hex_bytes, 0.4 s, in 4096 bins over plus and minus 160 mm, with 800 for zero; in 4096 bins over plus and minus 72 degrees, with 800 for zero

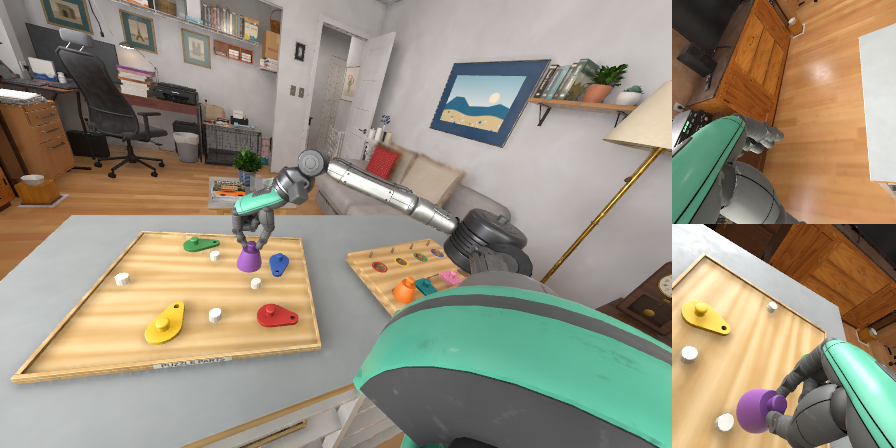R -121 303 405, -1 100 1, -100 -1 -5, 5, tips 15 31 124, 16 60 125, 6 44 68, -10 40 60, -21 40 55. L -392 30 -84, 0 100 0, 81 0 -58, 96, tips 15 12 123, 21 -106 124, 4 -106 125, -13 -107 122, -28 -104 102. Base. Head -55 20. Camera 416, 10 47 87, 98 -21 0

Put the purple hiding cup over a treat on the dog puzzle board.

5F83AB7488047FD909FFF8008008008008008008018027D87FA80B7ED7F98117DB800800800800800800000800800800800800800800800800800800800800800800800800800800800
